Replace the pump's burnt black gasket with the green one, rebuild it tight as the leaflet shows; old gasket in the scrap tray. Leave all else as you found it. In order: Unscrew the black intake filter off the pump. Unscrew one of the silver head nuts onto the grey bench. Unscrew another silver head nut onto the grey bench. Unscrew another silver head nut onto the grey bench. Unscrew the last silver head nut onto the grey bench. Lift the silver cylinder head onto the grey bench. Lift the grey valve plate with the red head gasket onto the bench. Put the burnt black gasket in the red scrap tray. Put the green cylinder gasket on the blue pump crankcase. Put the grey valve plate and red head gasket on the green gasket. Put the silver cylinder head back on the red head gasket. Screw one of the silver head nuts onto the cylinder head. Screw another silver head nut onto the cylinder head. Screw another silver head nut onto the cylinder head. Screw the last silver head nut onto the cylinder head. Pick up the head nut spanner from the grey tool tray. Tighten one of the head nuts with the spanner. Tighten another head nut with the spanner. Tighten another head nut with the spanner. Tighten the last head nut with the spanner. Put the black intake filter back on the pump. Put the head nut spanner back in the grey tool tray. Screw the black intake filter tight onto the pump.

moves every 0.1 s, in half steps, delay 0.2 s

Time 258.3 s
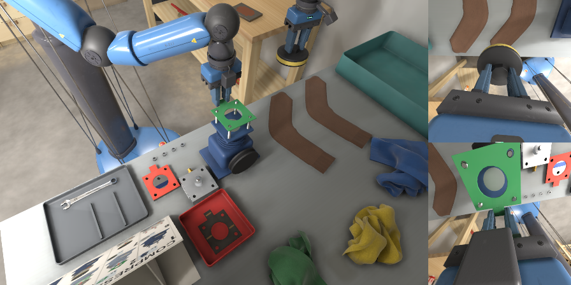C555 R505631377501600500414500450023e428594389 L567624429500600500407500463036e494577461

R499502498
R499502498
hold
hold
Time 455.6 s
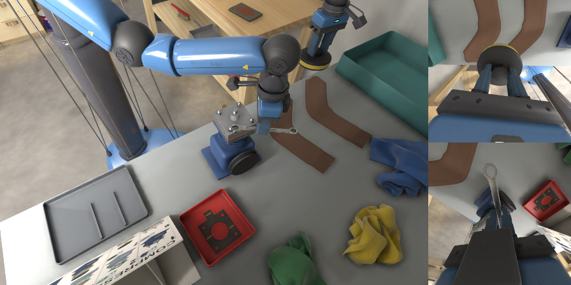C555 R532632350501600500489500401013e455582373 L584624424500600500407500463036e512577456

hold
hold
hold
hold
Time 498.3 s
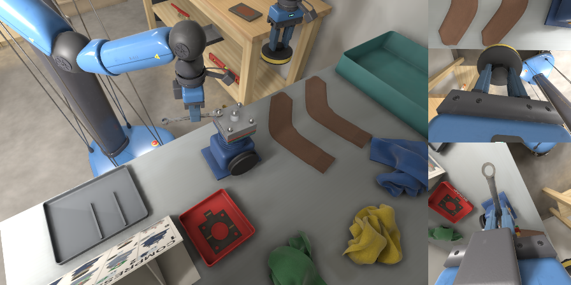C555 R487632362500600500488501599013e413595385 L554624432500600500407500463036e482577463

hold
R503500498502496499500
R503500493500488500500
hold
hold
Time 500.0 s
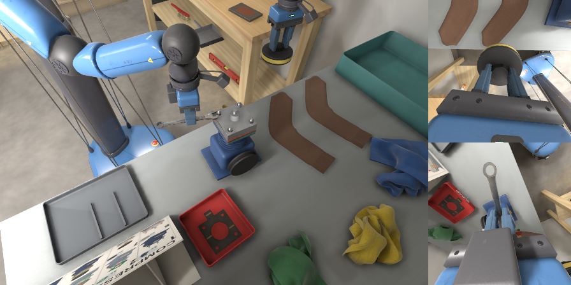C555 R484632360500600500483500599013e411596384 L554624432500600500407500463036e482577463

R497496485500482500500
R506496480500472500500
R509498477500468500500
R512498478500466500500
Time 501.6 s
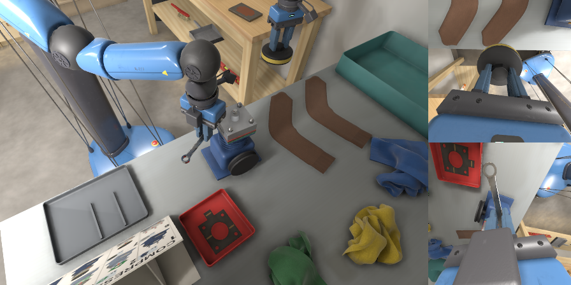C555 R495632345500600500413500550013e422584375 L554624432500600500407500463036e481577463

R514500500500480500500
R504500502
R498500504
hold
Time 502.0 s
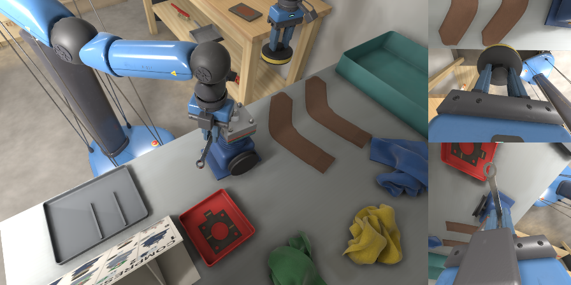C555 R499632345500600500406500533013e424580374 L554624432500600500407500463036e481577463

R498498501
hold
hold
hold
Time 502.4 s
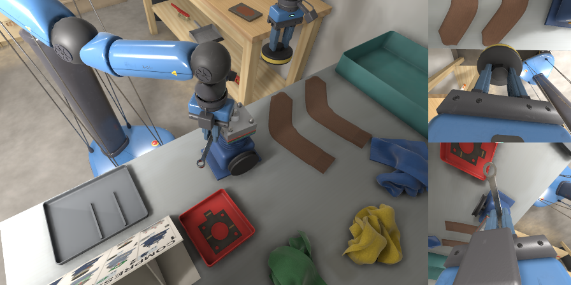C555 R498632345500600500406500533013e424581375 L554624432500600500407500463036e481577463

R499498503
R499498506
R500498507
R500498507
R499498510
R500500514
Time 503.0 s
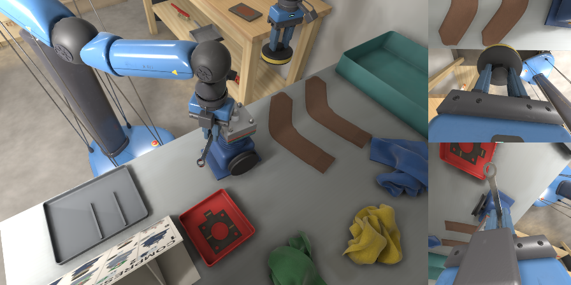C555 R498632346500600500406500533013e424581375 L554624432500600500407500463036e482577463

hold
hold
hold
R500498500
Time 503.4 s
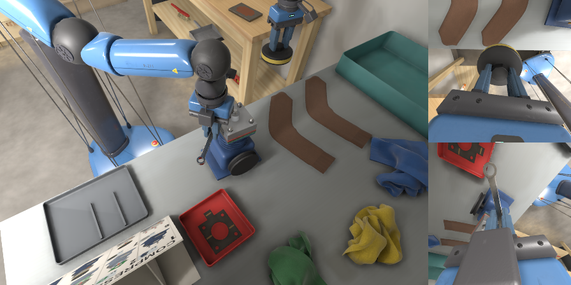C555 R498632348500600500406500533013e424581376 L554624432500600500407500463036e482577463

hold
R500498507500502500500
R497498514500508500500
R493498514499518498500
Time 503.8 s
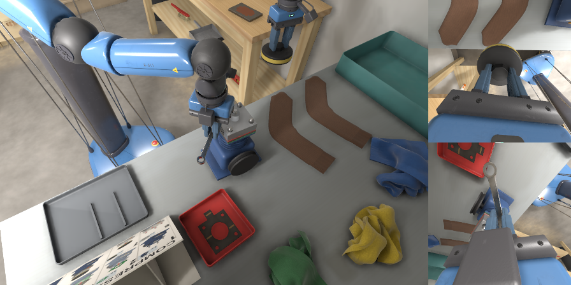C555 R498632348500600500406500533013e424582376 L554624432500600500407500463036e481577463

R485498510499530498500
R482498509502536499500
R482500512503538501500
R481498515501538502500
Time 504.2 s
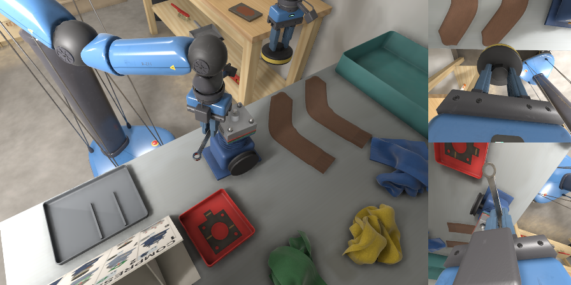C555 R496632350501600499412501547013e421586378 L554624432500600500407500463036e482577463

R481498515501538502500
R482500516503538501500
R483500518503540501500
R484500520501540502500
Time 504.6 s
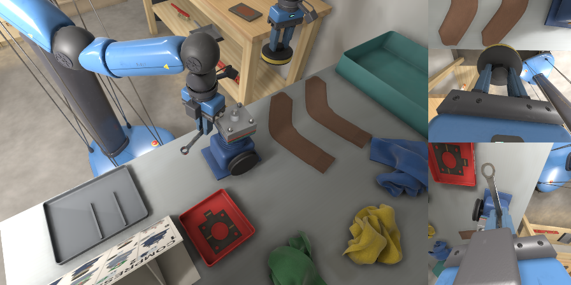C555 R493632352501600499426501568014e418589379 L554624432500600500407500463036e482577463

R485500521500540500500
R486500523500540500500
R486500523503540501500
R488500525503540501500
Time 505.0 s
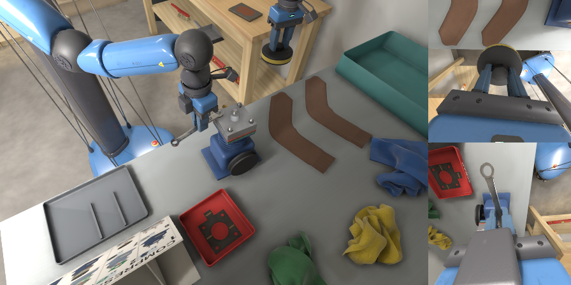C555 R490632355501600499447502585014e415592381 L554624431500600500407500463036e482577463

R490500525503538501500
R493500519501526502500
hold
hold
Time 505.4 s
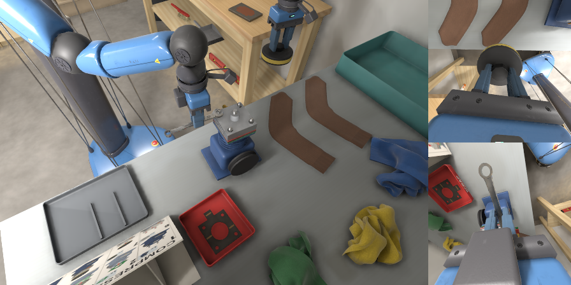C555 R488632358501600499468501595015e414594383 L554624431500600500407500463036e482577463

R501500502504490502500
R504500495504476502500
R504498495500482500500
R502498496
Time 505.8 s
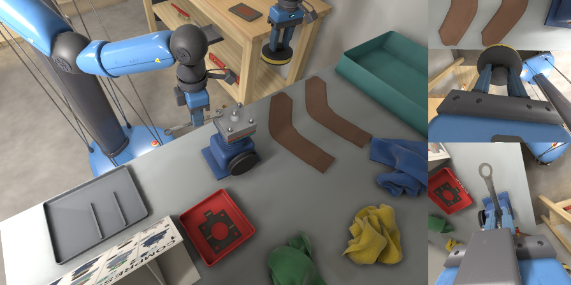C555 R488632358500600500462500593014e415593382 L554624432500600500407500463036e481577464

R498500497
R493500493
R487498487
R483498485
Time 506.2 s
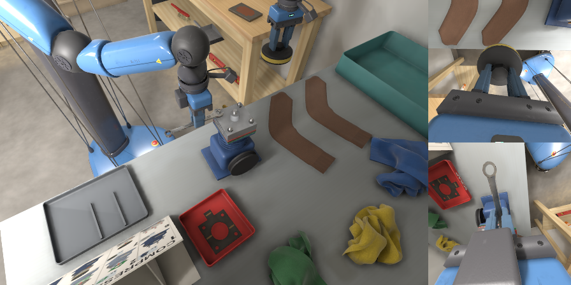C555 R488632357500600500457500590013e414593382 L554624432500600500407500463036e481577464

hold
R497500495
hold
hold
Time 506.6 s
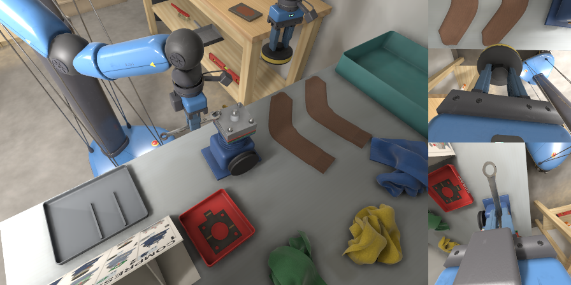C555 R486632355501600500458500591013e413594381 L554624432500600500407500463036e482577463

R498498497500496500500
R496496491500492500500
R502496484500482500500
R509496480500472500500
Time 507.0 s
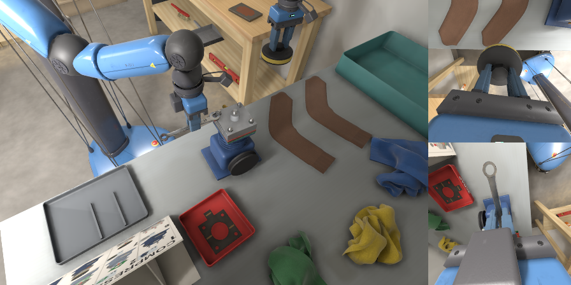C555 R486632354500600500456500590013e413594381 L554624432500600500407500463036e482577463

R514496481500468500500
R517498482500466500500
R518498484500466500500
R517498486500468500500
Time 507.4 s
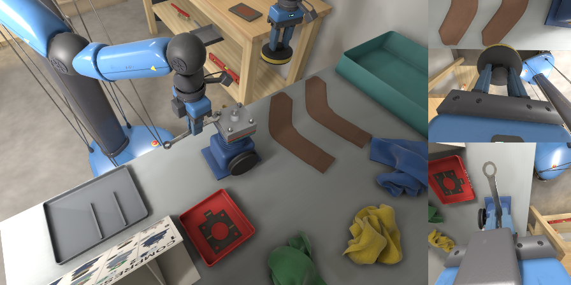C555 R488631350500600500438500578013e416591378 L554624432500600500407500463036e481577463

R520498487499468498500
R520498487499468498500
R520498487500468500500
R521498489500466500500
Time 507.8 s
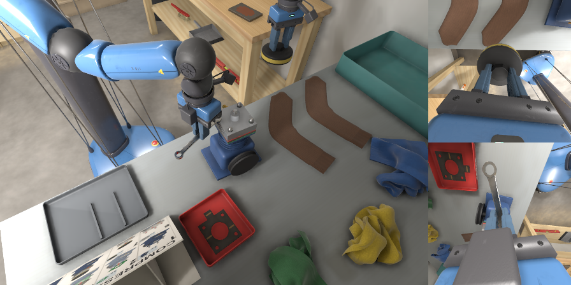C555 R493631347500600500420500560013e420586376 L554624432500600500407500463036e481577463

R523498492500466500500
R523498495499468498500
R522498497499468498500
R522496497500468500500
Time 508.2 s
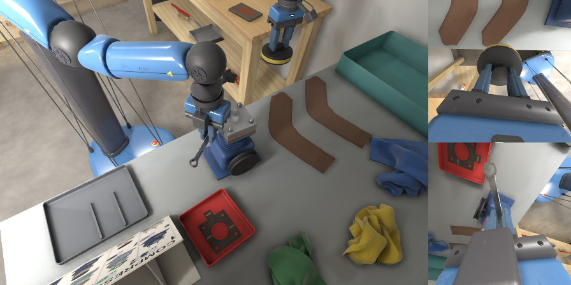C555 R498632344500600500407500537013e424580374 L554624432500600500407500463036e481577463

R523498499500468500500
R522500500500470500500
R514500503500480500500
R503500505
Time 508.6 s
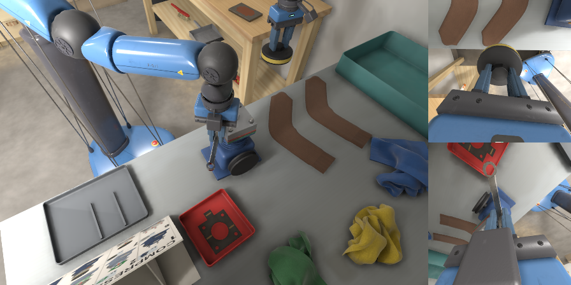C555 R503632344500600500401500513013e429574373 L554624432500600500407500463036e481577463

hold
hold
hold
hold
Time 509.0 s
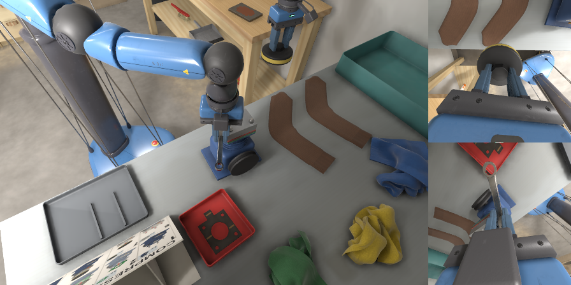C555 R504632344500600500400500507013e429573373 L554624432500600500407500463036e482577463

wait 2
R499498503
R499498506
R498500508
R497498509
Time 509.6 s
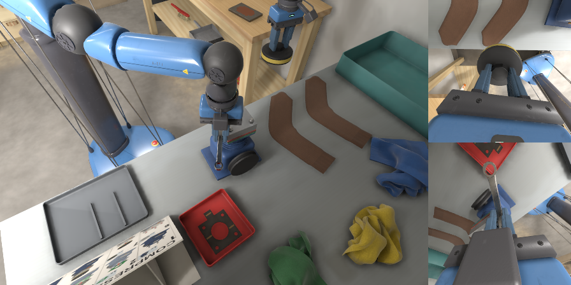C555 R504632345500600500400500508013e429574374 L554624432500600500407500463036e482577463

R496498512
R499500513
hold
hold
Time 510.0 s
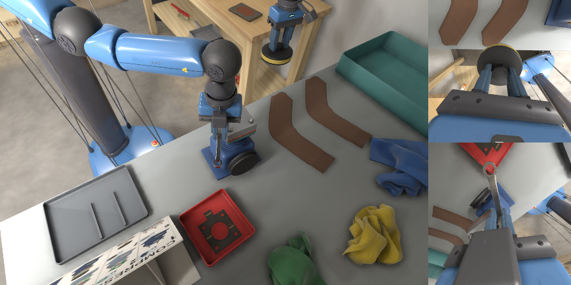C555 R503632347500600500400500507013e428575375 L554624432500600500407500463036e481577463

hold
hold
R498498508500502500500
R494498513500506500500
R488498510499520498500
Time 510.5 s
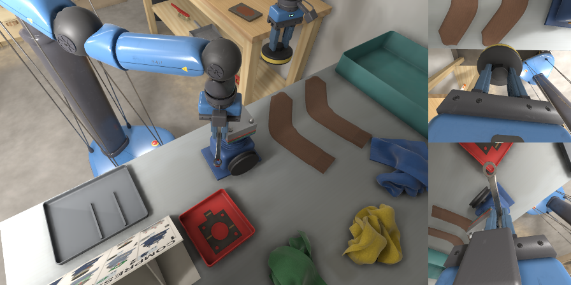C555 R503632347500600500400500507013e428576375 L554624432500600500407500463036e481577463

R483498506499532498500
R480500506500536500500
R474500508502540503500
R468500509502542503500
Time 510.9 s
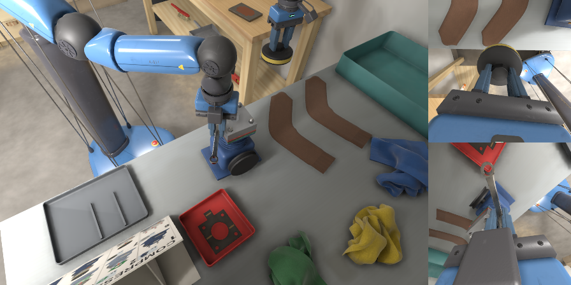C555 R502632349502600499402502521015e425581377 L555624432500600500407500463036e482577464

R465500513502542503500
R467500515502542503500
R468500516502540503500
R475500514502526503500
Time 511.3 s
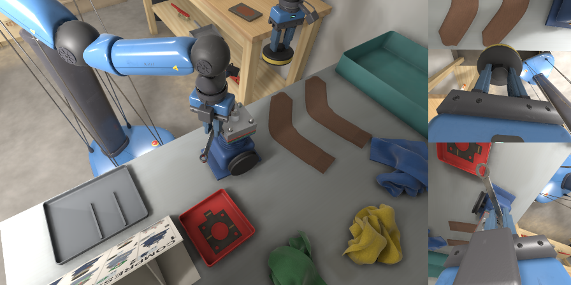C555 R498632350502600499412502547017e421585378 L555625432500600500407500463036e482577463

hold
hold
R495500503502484506500
R505500497502464506500
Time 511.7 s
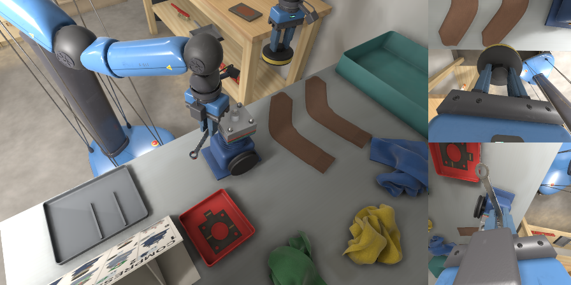C555 R496632350503600499418503557017e420587378 L555624431500600500407500463036e482577463

R508498497501476502500
R503498498500494500500
R500500493
R498500487
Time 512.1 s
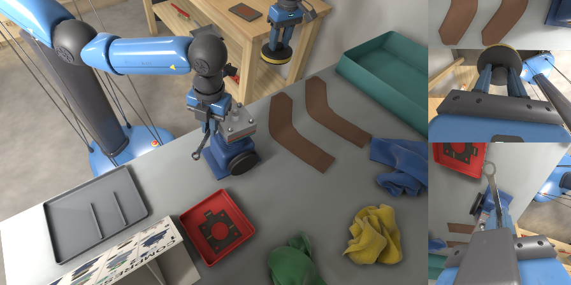C555 R497632350500600500409501542013e423583377 L554624432500600500407500463036e481577464

R498498482
R497496481
R498496487
hold
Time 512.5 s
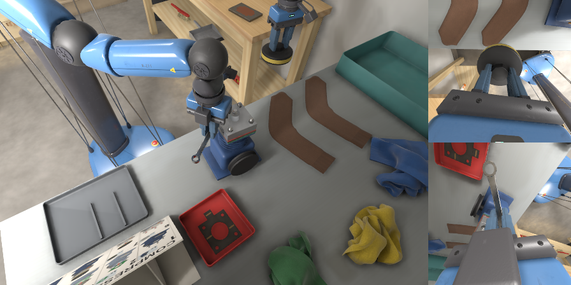C555 R497632347500600500409500541013e423583376 L554624432500600500407500463036e481577463

hold
hold
R479494497500486500500
R455492493500470500500
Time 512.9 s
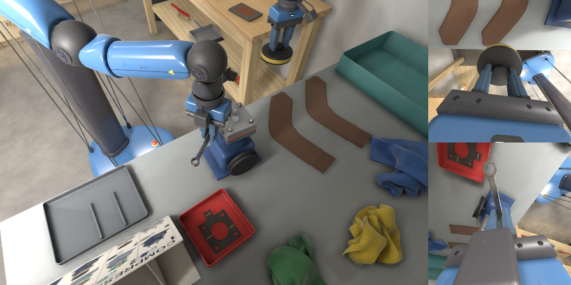C555 R497632346500600500409500542013e423583375 L554624432500600500407500463036e482577463

R429508489500454500500
R407528486500440500500
R398538483501432502500
R398540483501432502500
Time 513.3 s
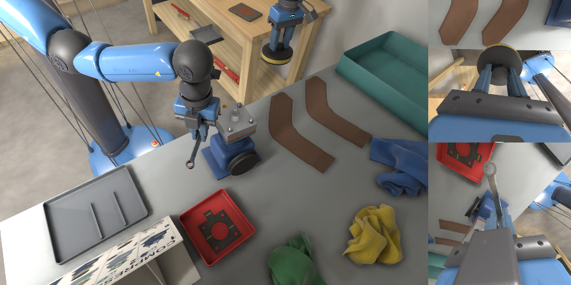C555 R485633344501600500401501515013e411594376 L554624432500600500407500463036e482577463

R399540485500432500500
R399540485498432501500
R399540485498432501500
R399540485499432503500
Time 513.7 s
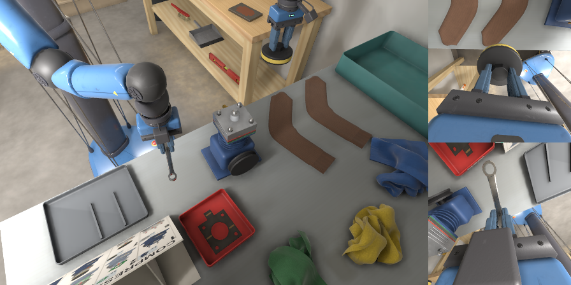C555 R463642340501600500407501463013e393606380 L554624432500600500407500463036e482577463

R399540485499432503500
R399540485500430500500
R399538485500432500500
R401538484498432501500
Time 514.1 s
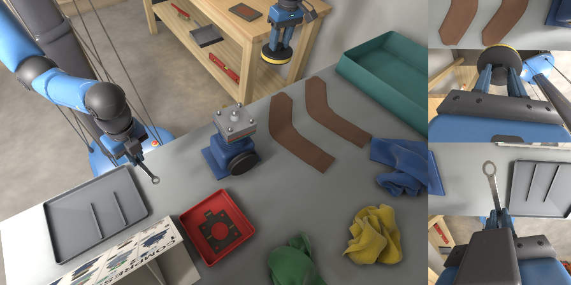C555 R440651337501600500438501421013e377612385 L554624432500600500407500463036e482577463

R401540484498430501500
R399540485498430501500
R399538485498432501500
R401538484498432501500
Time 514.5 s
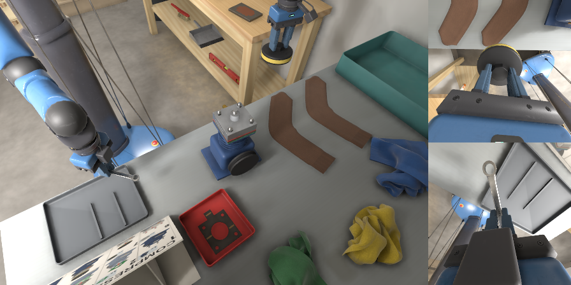C555 R418660333501600501487501401013e364615393 L554624432500600500407500463036e482577463

R401540484498432501500
R406538485498436501500
R441522491498460501500
hold
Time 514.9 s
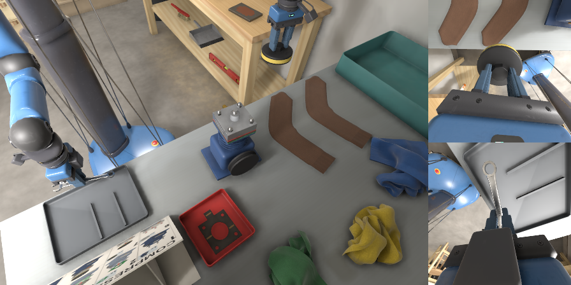C555 R396669330501600501538500408013e357616401 L554624432500600500407500463036e482577463

hold
hold
hold
hold
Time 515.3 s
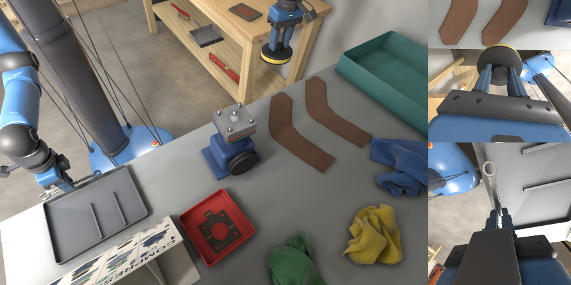C555 R391671329500600500548500413013e357616402 L554624432500600500407500463036e481577463

R499500498
hold
hold
hold
